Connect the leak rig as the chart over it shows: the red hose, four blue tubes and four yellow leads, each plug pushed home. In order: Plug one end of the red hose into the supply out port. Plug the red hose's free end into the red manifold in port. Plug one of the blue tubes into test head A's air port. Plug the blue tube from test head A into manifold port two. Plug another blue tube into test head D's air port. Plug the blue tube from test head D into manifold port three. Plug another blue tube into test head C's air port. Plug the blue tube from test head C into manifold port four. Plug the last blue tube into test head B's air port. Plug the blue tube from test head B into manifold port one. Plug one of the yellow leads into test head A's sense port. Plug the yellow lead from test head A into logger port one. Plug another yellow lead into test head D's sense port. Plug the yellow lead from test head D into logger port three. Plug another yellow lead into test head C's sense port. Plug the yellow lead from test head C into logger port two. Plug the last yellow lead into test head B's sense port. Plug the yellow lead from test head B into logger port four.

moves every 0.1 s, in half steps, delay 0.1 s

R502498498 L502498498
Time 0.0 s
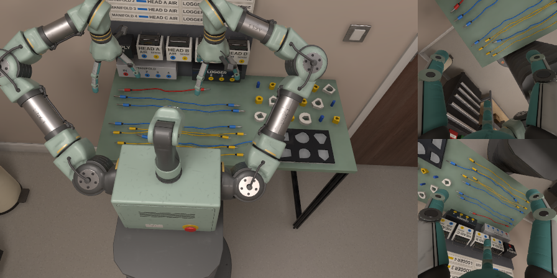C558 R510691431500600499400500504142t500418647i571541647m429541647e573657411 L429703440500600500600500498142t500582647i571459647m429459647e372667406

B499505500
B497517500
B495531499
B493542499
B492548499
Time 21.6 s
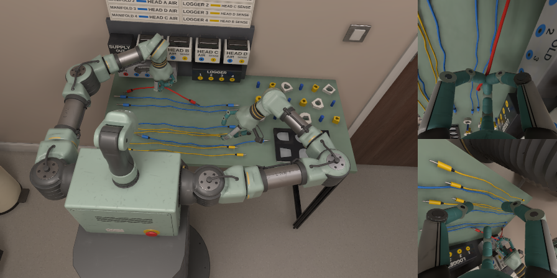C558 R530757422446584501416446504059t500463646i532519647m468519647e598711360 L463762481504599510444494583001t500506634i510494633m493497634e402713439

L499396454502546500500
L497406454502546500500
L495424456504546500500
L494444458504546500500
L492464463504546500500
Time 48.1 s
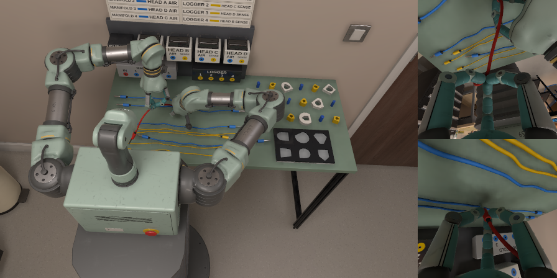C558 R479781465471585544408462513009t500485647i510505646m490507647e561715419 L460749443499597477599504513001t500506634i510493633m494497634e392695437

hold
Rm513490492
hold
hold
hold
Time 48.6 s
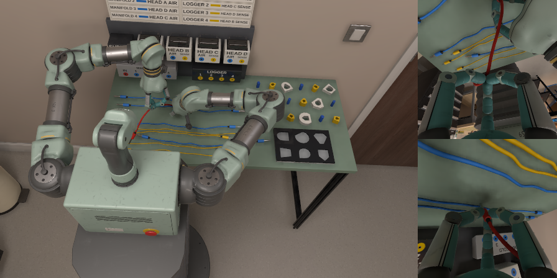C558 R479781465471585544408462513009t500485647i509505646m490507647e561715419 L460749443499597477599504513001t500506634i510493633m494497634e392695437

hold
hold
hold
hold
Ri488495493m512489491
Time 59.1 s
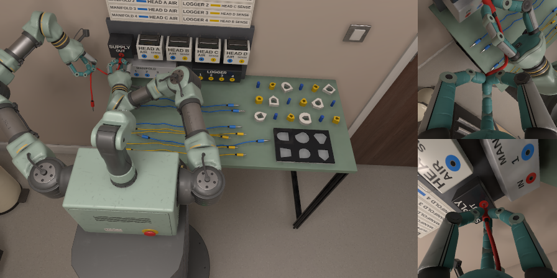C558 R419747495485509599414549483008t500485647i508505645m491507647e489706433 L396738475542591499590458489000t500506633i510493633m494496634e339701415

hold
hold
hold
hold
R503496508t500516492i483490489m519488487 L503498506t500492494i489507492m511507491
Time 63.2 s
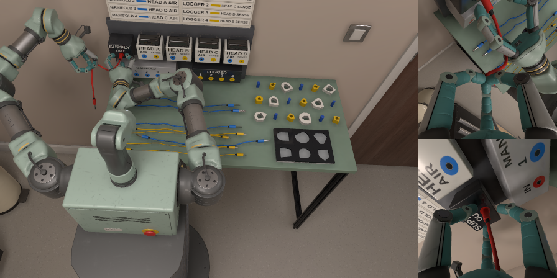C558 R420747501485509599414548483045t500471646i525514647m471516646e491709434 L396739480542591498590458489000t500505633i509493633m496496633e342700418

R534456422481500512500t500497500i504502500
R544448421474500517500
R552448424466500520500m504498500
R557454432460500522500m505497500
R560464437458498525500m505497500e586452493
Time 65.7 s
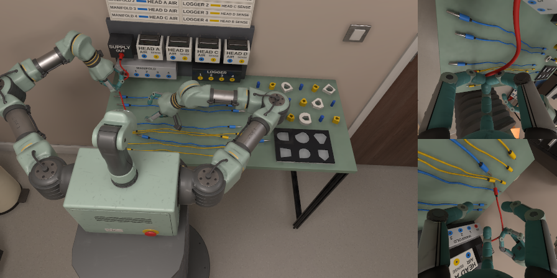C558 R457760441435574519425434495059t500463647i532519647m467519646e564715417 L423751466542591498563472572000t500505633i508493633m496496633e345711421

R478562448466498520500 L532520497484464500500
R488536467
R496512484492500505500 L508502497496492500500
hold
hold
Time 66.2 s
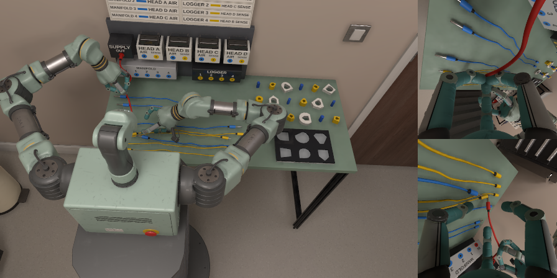C558 R453769433427568505432427507059t500463647i532519647m467519646e564728415 L428755466542591498548479585000t500505633i508493633m496496633e348714423

hold
L500498498
R498498498
L496498498
R498498498
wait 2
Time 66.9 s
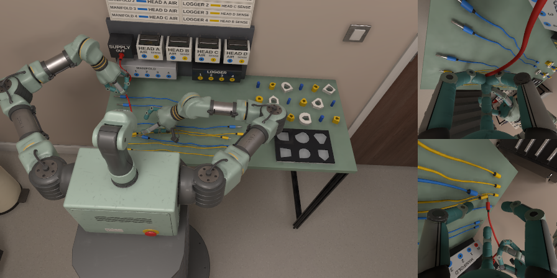C558 R453769433427568505432427507059t500463647i532519647m467519646e564728415 L427755466542591498548480585000t500505633i508493633m496496633e348714423

R500498498
hold
R498500500498500500500t500504500i496498500m503498500
R489508507486500500500t500505500i495497500m504498500 L500498498
R478518516472500501500t500505500m504498500
R470524523460502500500t500505500i495497500m504498500
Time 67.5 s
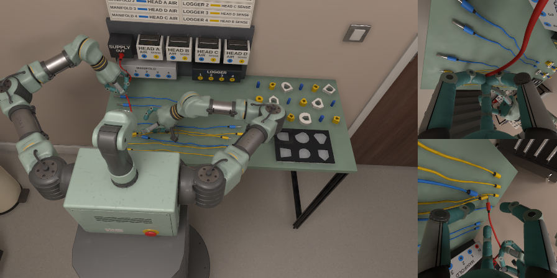C558 R452771434427568502432427510052t500467647i529517647m470517646e563728415 L427755466542591498548480585000t500505633i508493633m496496633e348714423

R469528526456502501500t500504500m504498500
R469528526456502499500m504498500
R470526523458502501500t500504499i495497498m504498499
R468524524462502500500t500501500i499500500m501499500
R466524522466502500500t500499500i501501500
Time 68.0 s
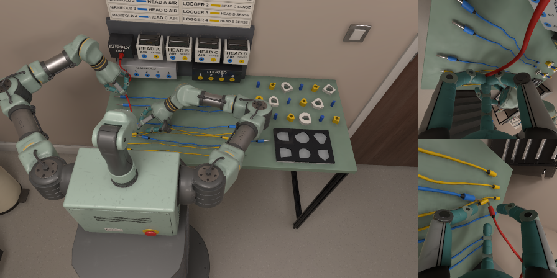C558 R446776439427566483432434531041t500472646i524514646m475515646e553731422 L427755466542591498548480585000t500505633i508493633m496496633e348714423

R460520516472502499500i502501501
R455518513480502500500t500499500
R449514510488500501500
R446512506
R460508502
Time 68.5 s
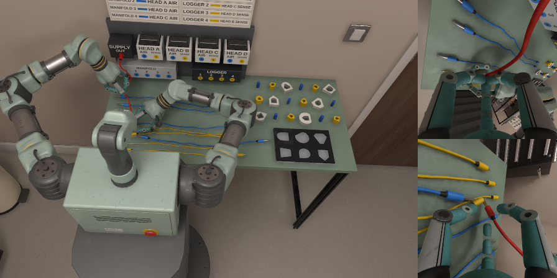C558 R436781443427561470433441545042t500471646i525514647m475514646e541737426 L427755466542591498548480585000t500505633i508493633m496496633e348714423

hold
hold
Rt500504500i496498500m503499500
Ri495497500m504498500
Rt500504500i495497500
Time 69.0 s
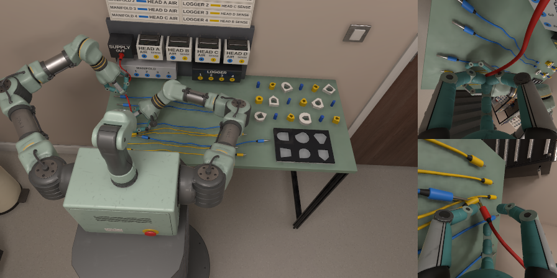C558 R432782443427561470433441545038t500473646i523513647m476514646e536738427 L427755466542591498548480585000t500505633i508493633m496496633e348714423

Rt500504500i495497499m504498500
Rt500504500i495497499m504498500
Rt500504500i495498500
Rt500504500i496498500m504498500
Rt500505500i496498500m503498500
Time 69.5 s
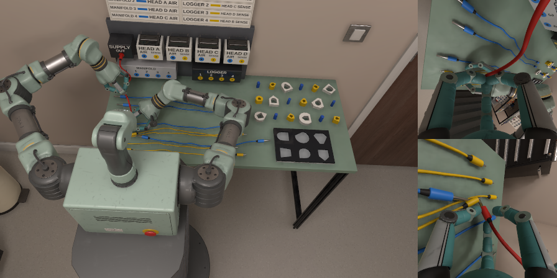C558 R432782444427561470433441545025t500479646i516509646m481511646e536738427 L427755466542591498548480585000t500505633i508493633m496496633e348714423

Rt500505500i496497500m504498500
Rt500505500i496498500m504498500
Rt500499500i498499500m504498500
Rt500499500i501500500m504497500
Rm504497500
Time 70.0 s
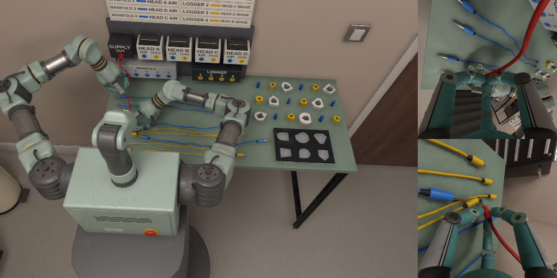C558 R432782444427561470433441545016t500483647i512508647m486508647e536738427 L427755466542591498548480585000t500505633i508493633m496496633e348714423

Rt500504499i495497498m503498499
Rt500510496i487493493m509495494
Rt500514493i481489489m515491489
Rt500514493i481489488m517491489
hold
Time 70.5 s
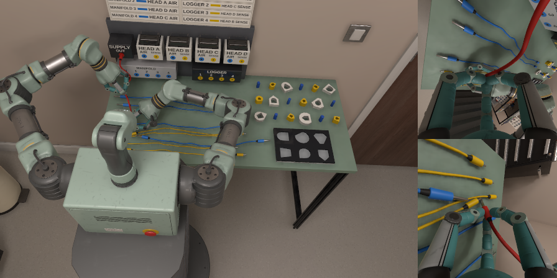C558 R432782444427561470433441545010t500486646i511507646m489505645e536738427 L427755466542591498548480585000t500505633i508493633m496496633e348714423

hold
hold
hold
R506488501511494491500 Li481513482
R511478505520488484500 Lt500494493i489508489m509508488
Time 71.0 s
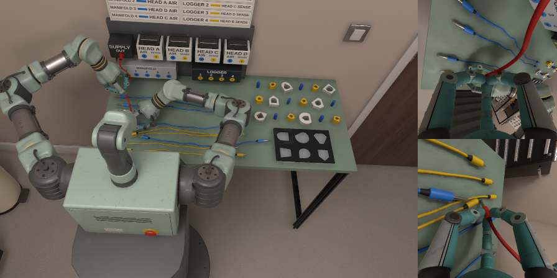C558 R432782444427561470433441545010t500486646i511507646m490505645e536738427 L427755466542591498548480585000t500505633i508493633m496496633e348714423

R515468508528482479500 L498488498t500511498i505499497m492498496
R515466508530480477500t500513493m515493491 L492478497t500521500i516492500m479490499
R511466507532478476500e478424518 L483462496500498500500t500523503i518490502m479489501
R504468504532478476500 L473446493500496502500t500522503
R498470500531478474500 L460430482498492504500t500515502i506497501m493496501
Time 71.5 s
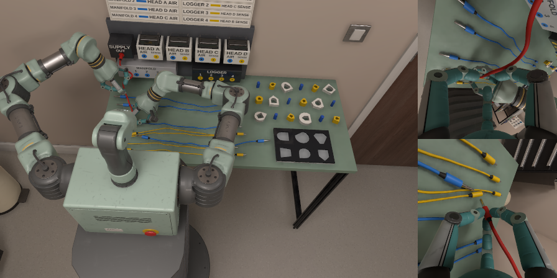C558 R434777446440576475420445525010t500486646i511507646m490505645e534725431 L426752466542591498548480585030t500523632i520488632m481489632e347712422

R492472499533478474500 L451420471497486506500t500510500
R488472499533478474500 L441420456493480511500t500505499
R486472498535478474500 L435422441492472515500t500497499
R486472498533478474500 L434428431490468517500t500493499
R488472497535478474500m515494491 L436432426488464519500t500493500
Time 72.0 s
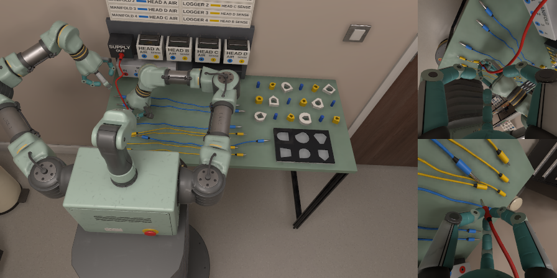C558 R433772447461592489408461496009t500486646i511507646m490505645e524710434 L412735458536593501536486592048t500536633i526485633m474485632e340702416

R490476503533478474500 L438436428488464519500
R491478507533478474500 L436436428488464519500t500498500
R494484517533478474500 L432438429488464519500
R496488523535478474500 L432442431488466519500
R501492528535478474500i481489487m515495491 L452458451492476515500
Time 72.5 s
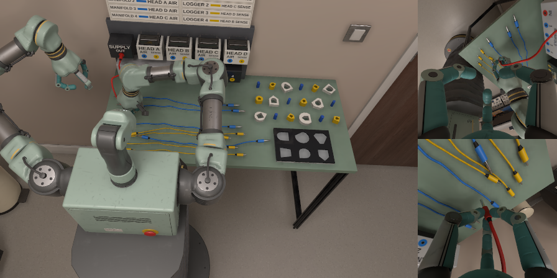C558 R431768449481598508405483473009t500486646i511507646m490505645e512697434 L397722443522597501510497599044t500530633i526485633m474485632e332692405

R503494532534478476500 L479478472495488509500
R504498536534478476500
R504498538533478474500
R504498538535478474500
R502496536535478474500
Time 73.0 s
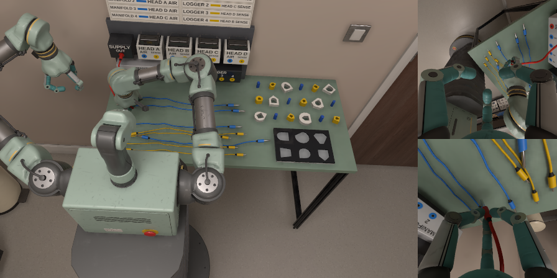C558 R431767457494596529410507457009t500486646i511507646m490505645e502691433 L392718438517598499502500600044t500530633i526485633m474485632e330688401

R500498534535478474500
R497500530533478474500
R495504529533478474500
R493506527534478476500
R491506525534476476500m515496492
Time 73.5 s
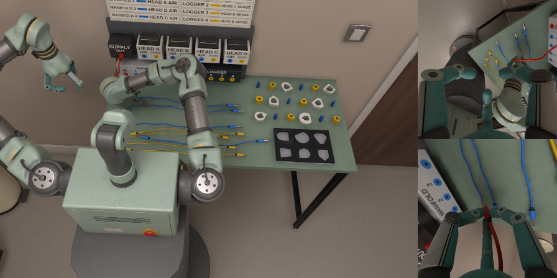C558 R431768466506584555424539448009t500486646i511507646m490505645e493690431 L392718438517598499503500600044t500530633i526485633m474485632e330688401

R488506523533476474500i482489488m515492490
R488506521535478474500e457526495
R488506521535478474500e468548501
R490508523536478476500e487570509 L502496498
R491508525534478476500e495584513
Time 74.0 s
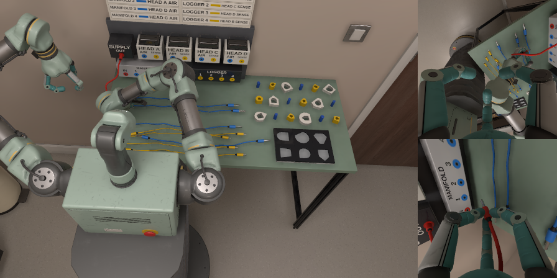C558 R428769472509565575443566450009t500486646i511506646m490505644e484694430 L392718438517598499503500600044t500530633i526485633m474485632e330688401

R491508525534478476500e503588512
R487506528535478474500e501590508
R481510532535476474500e496584502 Le500500500
R474510541535476474500e496580498
R469514548535476474500e493582495
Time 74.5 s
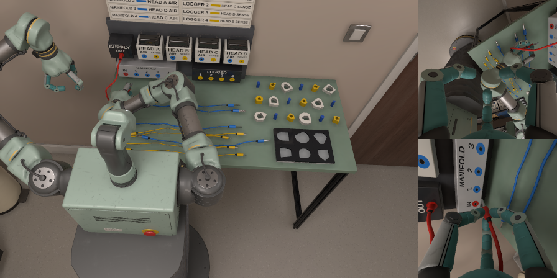C558 R424771479506543590466586462009t500486646i511506646m490505644e484711432 L392718438517598499503501600044t500530633i526485633m474485632e330688401

R469514550534478476500e489578491
R478510537524486483500e489554491
R490502517e495526494
R498498502504496498500
hold
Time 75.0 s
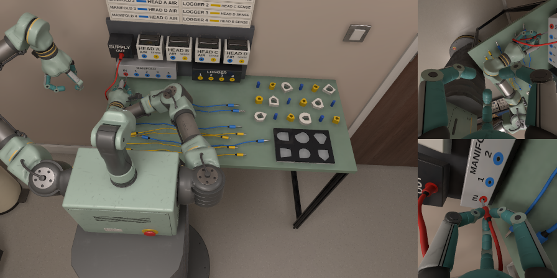C558 R419773488500525597481595475009t500486646i511506646m490505644e482725431 L392718438517598499503501600044t500530633i526485633m474485632e330687401

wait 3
R504496498
L504498498
hold
R504498498
hold
hold
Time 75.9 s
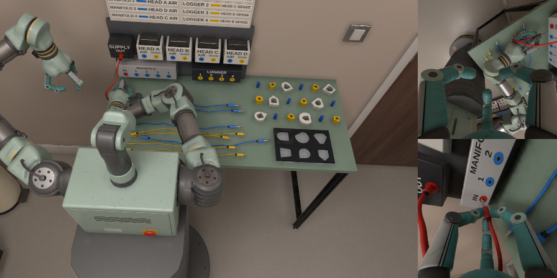C558 R419773488499526597482595475009t500486646i511506646m490505644e483725431 L392718438517598499503500600044t500530633i526485633m474485632e330687401

R502498504496494500500e517502504
R501500512490488501500e527500507
R502500520486482501500e533490510
R500500520486482501500e529478509
R502500518490486499500e517482506
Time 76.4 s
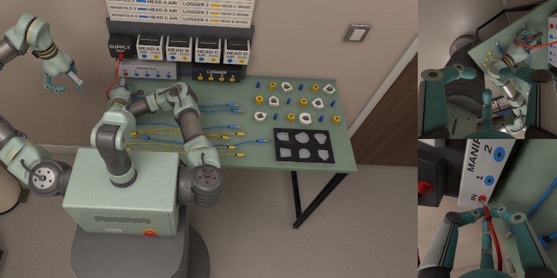C558 R419774491492531595483593468009t500486646i511506646m490504644e486724432 L392718438517598499503500600044t500530633i526485633m474485632e330687401

R501500514
R501496514498498500500 L502496496
R501496514
hold
hold
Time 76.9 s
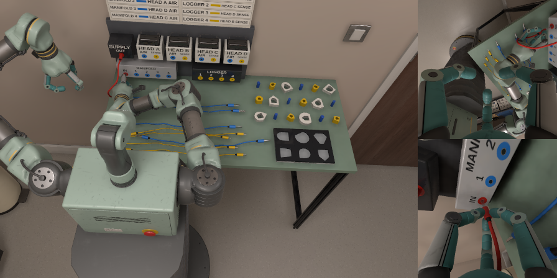C558 R419775494488535593485592464009t500486646i511506646m490504644e489722433 L392718438517598499503500600044t500530633i526485633m474485632e330687401

hold
hold
R503498508508502501500t500519489i475485481m523489484
R502498518516502500500t500521487i472484478m525487481
R501498528518502500500t500521487
R501498532514502500500e489528493
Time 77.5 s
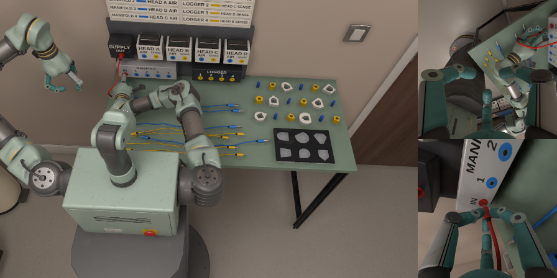C558 R419775496488531594484593467008t500487645i510507645m490504644e488723433 L392718438517598499503500600044t500530633i526485633m474485632e330687401

R504498536508502501500e493526495
R506496538e498522496
R506496536
hold
R505496512
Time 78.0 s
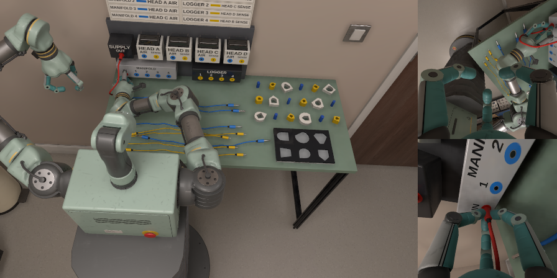C558 R419775501489526596484595473008t500488644i508509645m489502644e487728432 L392718437517598499503500600044t500530633i526485633m474485632e330688401

R505496506
R504496500
R503496494
R503496492
hold
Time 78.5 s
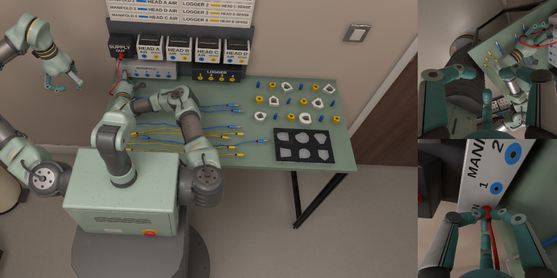C558 R419775501489525596484595473008t500488644i508509645m489502644e488728432 L392718438517598499503501600044t500530633i526485633m474485632e330688401

Rt500517490i477482482m524491484
Rt500513493i482485487m519494489
Rt500514492i481485486m520493488
Rt500515492i480484485m521492487
Rt500509495i487489490m514496492
Rt500496499i502498498m500504499
Rt500487501i513504501m490510502
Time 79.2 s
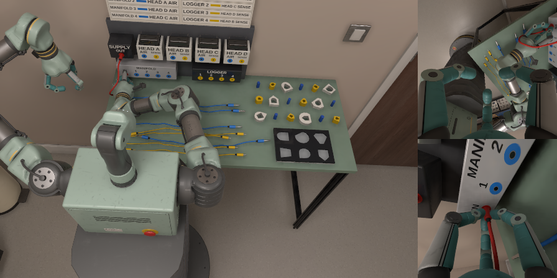C558 R419775501489525596484595473008t500488645i508509645m488502644e488728432 L392718438517598499503500600044t500530633i526485633m474485632e330687401

Rt500486502i515505502m488511503
Ri514505502m488511503
Rt500497501i506502501m492508502
Ri501500500m495505501
hold
